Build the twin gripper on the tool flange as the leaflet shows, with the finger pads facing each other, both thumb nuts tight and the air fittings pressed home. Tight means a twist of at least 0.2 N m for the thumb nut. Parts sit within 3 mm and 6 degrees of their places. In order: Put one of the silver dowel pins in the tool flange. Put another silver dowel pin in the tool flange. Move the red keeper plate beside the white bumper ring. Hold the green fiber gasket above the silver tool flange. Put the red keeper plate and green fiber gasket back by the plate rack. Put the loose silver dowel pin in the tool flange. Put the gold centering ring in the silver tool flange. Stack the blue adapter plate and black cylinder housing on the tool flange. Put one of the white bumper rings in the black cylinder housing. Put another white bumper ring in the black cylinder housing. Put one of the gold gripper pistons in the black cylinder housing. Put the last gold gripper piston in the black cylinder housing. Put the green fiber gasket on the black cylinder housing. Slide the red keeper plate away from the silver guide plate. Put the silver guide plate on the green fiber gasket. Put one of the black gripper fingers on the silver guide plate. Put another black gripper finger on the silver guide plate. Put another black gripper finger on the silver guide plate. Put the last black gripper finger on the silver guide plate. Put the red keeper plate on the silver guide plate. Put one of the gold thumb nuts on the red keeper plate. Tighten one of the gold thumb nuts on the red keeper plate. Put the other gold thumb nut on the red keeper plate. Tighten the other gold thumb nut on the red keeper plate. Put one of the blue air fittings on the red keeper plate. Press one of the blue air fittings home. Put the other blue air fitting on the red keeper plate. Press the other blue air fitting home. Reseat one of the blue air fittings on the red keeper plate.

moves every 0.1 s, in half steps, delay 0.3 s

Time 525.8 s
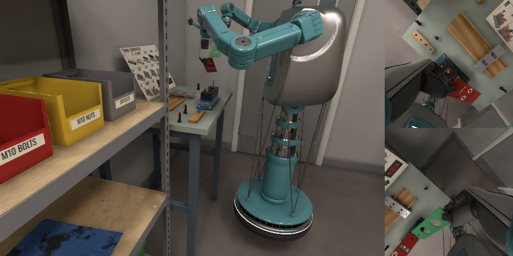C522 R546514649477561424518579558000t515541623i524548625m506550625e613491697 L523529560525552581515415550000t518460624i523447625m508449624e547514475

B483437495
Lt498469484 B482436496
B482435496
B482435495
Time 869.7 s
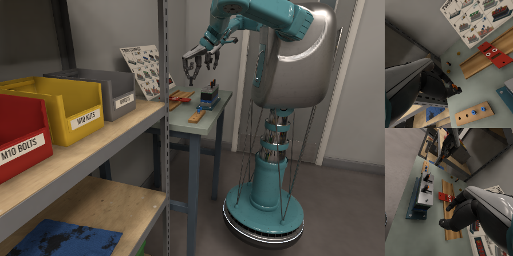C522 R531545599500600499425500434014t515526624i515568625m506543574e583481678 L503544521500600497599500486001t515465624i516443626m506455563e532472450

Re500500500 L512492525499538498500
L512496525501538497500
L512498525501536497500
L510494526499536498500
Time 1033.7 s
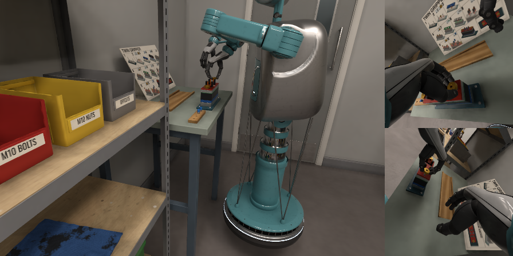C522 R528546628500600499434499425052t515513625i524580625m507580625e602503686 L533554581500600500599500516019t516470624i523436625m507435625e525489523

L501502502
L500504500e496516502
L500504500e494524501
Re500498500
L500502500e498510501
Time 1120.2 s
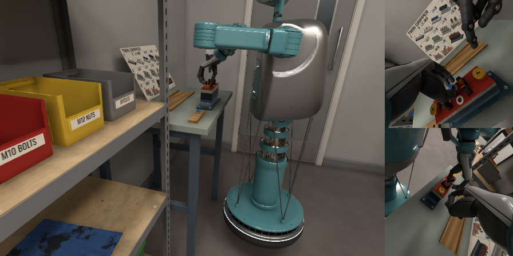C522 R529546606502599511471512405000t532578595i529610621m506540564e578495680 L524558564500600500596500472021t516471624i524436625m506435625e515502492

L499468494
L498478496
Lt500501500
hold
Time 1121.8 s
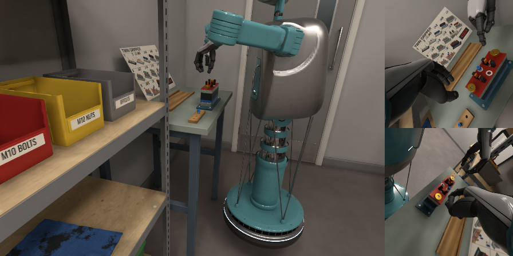C522 R528546597503599512471512405000t532578595i529610621m506540564e571493676 L518539537499600501580501440026t515474624i524432625m506432625e527495452

R493504459 L487544435500534500500
R493508459 L487554444500532500500
R493512461 L489562454499530503500
R494518474 L491570467498520501500
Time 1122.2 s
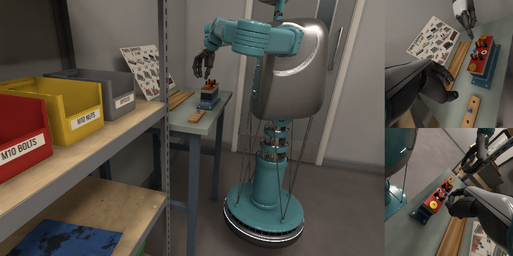C522 R526546587503599512471512405000t532578595i529610621m506540564e562491670 L515544522499600501562501421026t515474624i524432625m506432625e544501432

R497518488 L493576477
R498512496 L498578486
R500504500 L500576491
L500562496
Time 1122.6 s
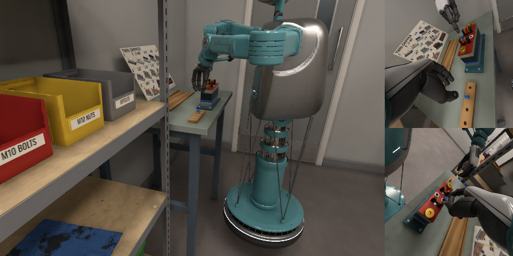C522 R525550580503599512471512405000t532578595i529610621m506540564e556492664 L513561512499600501547501412026t515474624i524432625m506432625e554508425

L500544500
L500524500
hold
L500500500
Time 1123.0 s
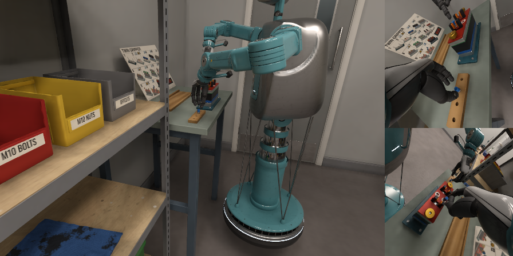C522 R525550580502599511471512405000t532578595i529610621m506540564e555492664 L513573511499600500547501412027t515474624i524432625m506432625e555511425

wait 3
R502504499
R504510498e500496500
R504510498 Le497494499
R500508500
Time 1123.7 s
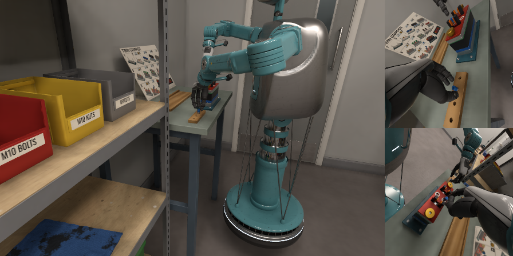C522 R525550580502599511471512405000t532578595i529610621m506540564e555492664 L513575511499600500547501412027t515474624i524432625m506432625e554512426

R500508500
R500506500
R502504499
R500502500
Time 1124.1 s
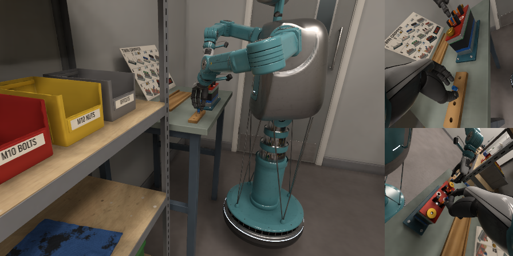C522 R525552580502599511471512405000t532578595i529610621m506540564e555492664 L513575511499600500547501412027t515474624i524432625m506432625e554512425

hold
hold
R500502500
R500504500
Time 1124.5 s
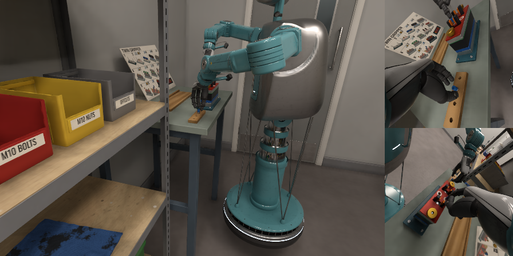C522 R525553580502599511471512405000t532578595i529610621m506540564e555493664 L513575511499600500547501412027t515474624i524432625m506432625e554512425

R500506500
R500508500
R500508500
hold
R500508500
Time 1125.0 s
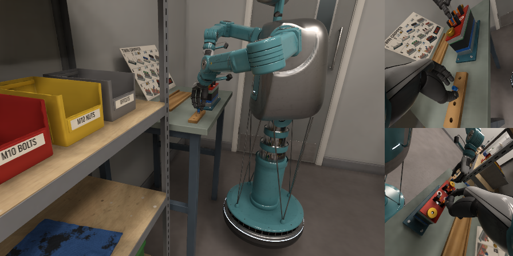C522 R525553580502599511471511405000t532578595i529610621m506540564e555493664 L513575511499600500547501412027t515474624i524432625m506432625e554512425

hold
hold
R500510500
R500512500i499500501
R500516500
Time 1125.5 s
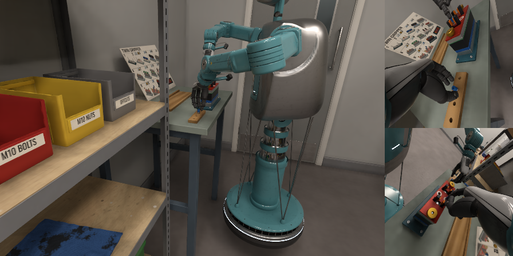C522 R525554580502600510471510405000t532578595i529610621m506540564e556494665 L513575511499600500547501412027t515474624i524432625m506432625e554512425

R501518502
Ri499501500
hold
Ri499500500
hold
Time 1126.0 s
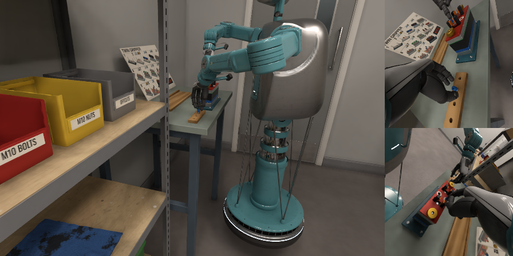C522 R525554580502600508471508405000t532578595i529609622m506540564e556494666 L513575511499600500547501412027t515474624i524432625m506432625e554512426

hold
R500518500i499500499
R500520500i499501499
R500522500
R500522500
R500522500
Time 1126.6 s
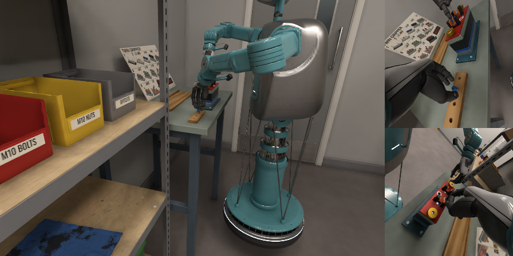C522 R525554580501600507471507404000t532578595i529610621m506540564e556495666 L513575511499600500547501412027t515474624i524432625m506432625e554512425

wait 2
R500524500
R499526498
R499528498
hold
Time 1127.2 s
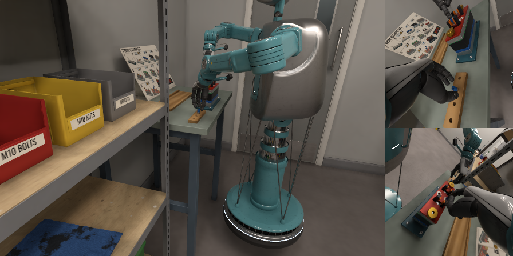C522 R525554580501600506471506404000t532578595i529610621m506540564e557495666 L513575511499600500547501412027t515474624i524432625m506432625e554512426

R500530500i499501500
hold
R500528500
hold
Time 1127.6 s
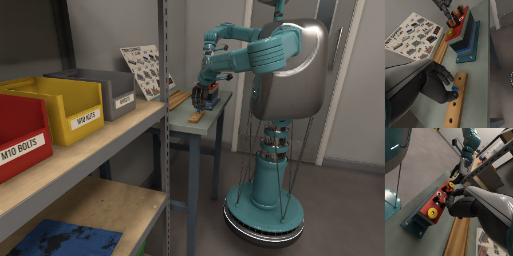C522 R525555580501600505471505404000t532578595i529609621m506540564e557496667 L513575511499600500547501412027t515474624i524432625m506432625e554512426

hold
R500522500 L497504499
R500514500 L497508499
R500506500 L497512499
R500498500i499502500 L499512498i500501500m500501500
R500492500 L499510498
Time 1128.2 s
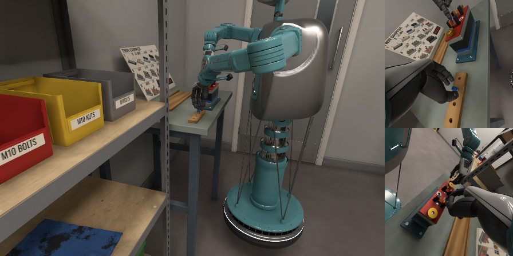C522 R525555580501600505471505404000t532578595i529609621m506540564e557496667 L513575511499600500547501412027t515474624i524432625m506432625e554512426

R499486498 Lt500498500m500502500
R500482500 L500504500t500497499
R498484501i501499500 Lt501493499i500502500m500503499
Re501488497 Lt500499500i500499500m500501500
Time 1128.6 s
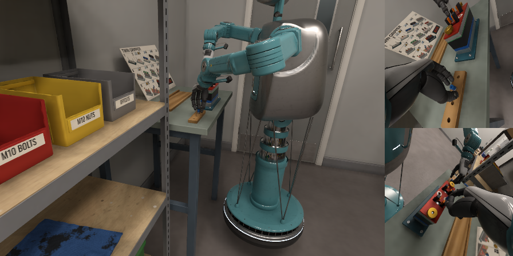C522 R525553580502600509472510405000t532578595i528611621m506540564e556494665 L513577511499600501547501412026t515474624i524433625m506433625e554513426

Ri501499500 L500502500t500497500i500501500m500502500
Lt500503501m500499501
Lm500499500
R500500500
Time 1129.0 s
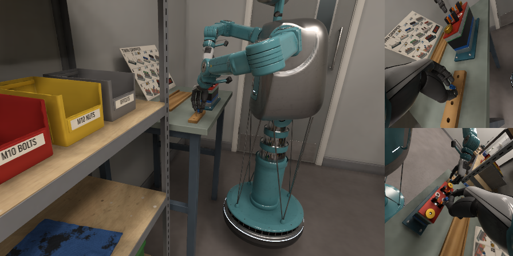C522 R525550580502599511471511405000t532578595i529610621m506540564e556492664 L513578511499600500547501412019t515469624i524434625m506435625e554512426

hold
Lt500495500i500504500m500505500
hold
Lt500494500
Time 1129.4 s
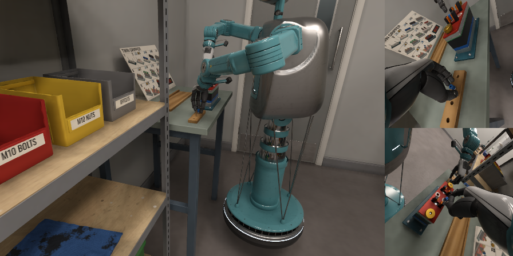C522 R525551580503599511471512405000t532578595i529610621m506540564e556491664 L513578511499600500547501412022t515471624i524434625m506435625e554512426

Lt500495500i500504500m500505500
Lt500495500i500504500m500505500
Lt500495500i500504500m500505500
Lt500499500i500504500m500501500
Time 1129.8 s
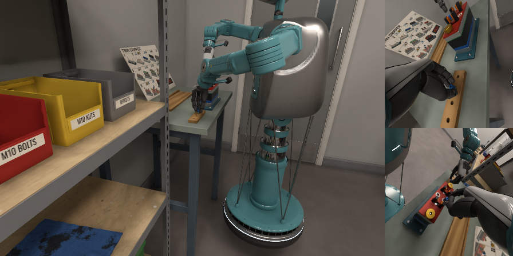C522 R525550580502599511471512405000t532578595i529610621m506540564e556491664 L513578511499600500547501412014t515467625i524438625m506439625e554512426

Lt499500499i500504500
Li500504500
Li500505500
Li500505500
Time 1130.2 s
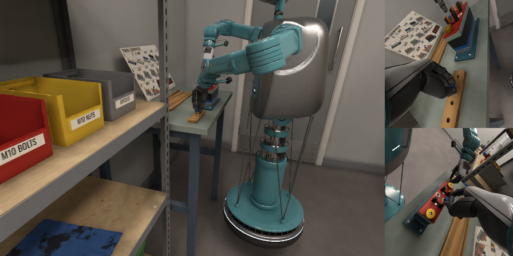C522 R525550580502599511471512405000t532578595i529610621m506540564e556491664 L513578511499600500547501412006t516464625i524442625m506442626e554512426

Lt500496499i499500499m500502499
Lt501492498i499501499m500504498
R501496502 L500498500t502488496i499502498m500506497
R500488504 L500496500t501490497
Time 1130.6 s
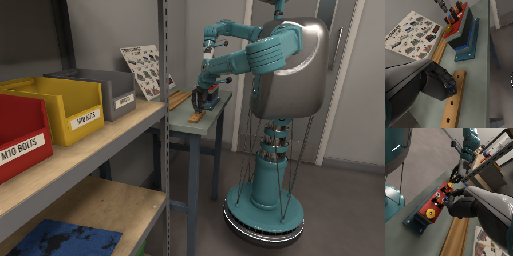C522 R525550580502599511471512405000t532578595i529610621m506540564e556491664 L513578511499600500547501412006t515465624i525447626m506442626e554512426

R500482513 L500492500t500494499i499503499m500504499
R502480528 L500488500t500495499
R506484539 L501486502
R507492543 L501482502
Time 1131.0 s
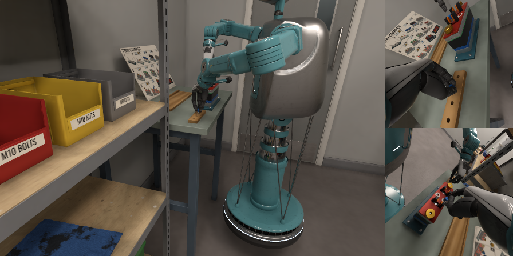C522 R525549580502599511471512405000t532578595i529610621m506540564e556491665 L513578511499600500547501412003t516462624i524446625m507443625e554512426

R507498543 L500478500
R507500541 L498472501
R505500533 L499474503
R503500516
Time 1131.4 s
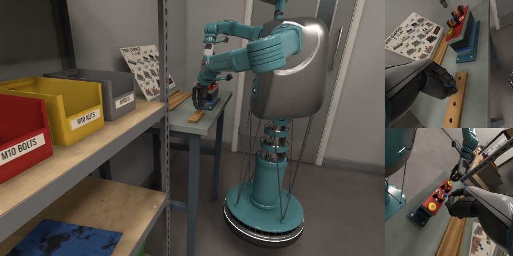C522 R526546588502599511471511405000t532578595i529610621m506540564e562491670 L513574511499600500547501412004t516463624i524446625m507443626e554511426

hold
hold
hold
R502500519 L501472502
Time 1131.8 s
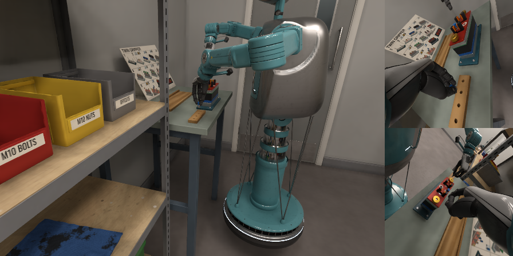C522 R527546595502599511471511405000t532578595i529610621m506540564e568493674 L513570512499600500547501412004t516463624i524446625m507443626e554509425

R505500538 L502442504
R506502546 L503432510
R507504543e535504518 L505436515
R503502534 L505438520500498500500
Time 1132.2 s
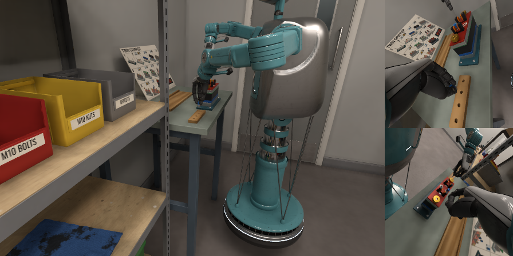C522 R527546596502599511471512405000t532578595i529610621m506540564e569493675 L513568511499600501547501412004t516463624i524446625m507443626e554509425

R502500523 L508440525500494500500
R502500513 L512444534502484499500e471474518
Re503500501 L514452542502476499500
L516460548500472500500e452476539
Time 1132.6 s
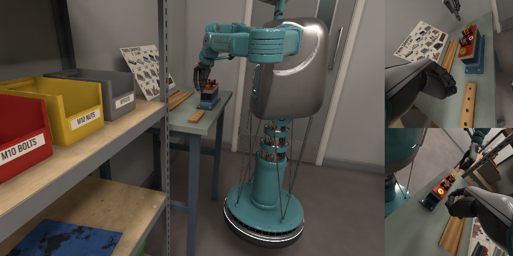C522 R529546606502599511471511405000t532578595i529610621m506540564e577495679 L514552515498600500548501412004t516463624i524446625m507443626e551504427

L519464553500470500500t499492498m499505498
L521476558501470497500t500491497m499505497
L521480561500470500500i499504499
L525488561500470500500
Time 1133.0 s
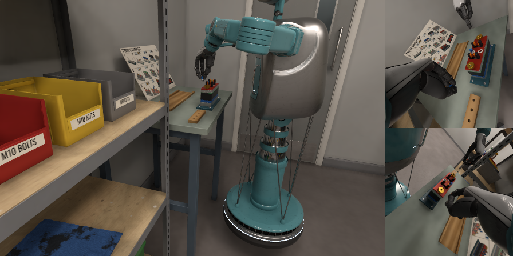C522 R529546607502599511471511405000t532578595i529610621m506540564e578495680 L516542523498600501561501420004t516463624i524446625m507443626e545499432

L526494563500470500500t500492497i499504498
L524500564502470499500
L523508562502472499500
L524512559500472500500
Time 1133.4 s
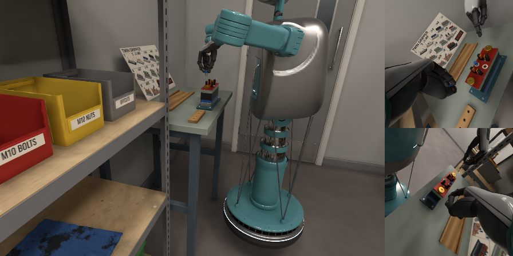C522 R529546607502599511471512405000t532578595i529610621m506540564e578495679 L521538536499600500577501436003t515462624i524446625m506443625e531494447

L524514559500470500500
L523522558500470500500
L522528554500474500500e490500600
L515528540500484500500
